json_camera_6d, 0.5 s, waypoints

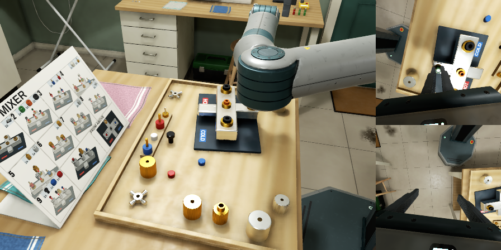R 380 -441 1226, 0 78 62, -42 57 -71, 128. L 203 -80 1033, 0 78 63, -97 15 -19, 16. Base. Camera 687, 0 -78 -63
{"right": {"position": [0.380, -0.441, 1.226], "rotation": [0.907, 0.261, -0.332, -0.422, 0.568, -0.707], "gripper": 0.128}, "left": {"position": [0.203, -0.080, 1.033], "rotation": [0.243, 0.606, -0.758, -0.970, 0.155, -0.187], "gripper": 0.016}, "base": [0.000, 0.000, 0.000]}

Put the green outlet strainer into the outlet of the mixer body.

{"right": {"position": [0.380, -0.441, 1.226], "rotation": [0.907, 0.262, -0.331, -0.422, 0.568, -0.707], "gripper": 0.128}, "left": {"position": [0.203, -0.076, 1.036], "rotation": [0.243, 0.606, -0.757, -0.970, 0.155, -0.187], "gripper": 0.010}, "base": [0.000, 0.000, 0.000]}
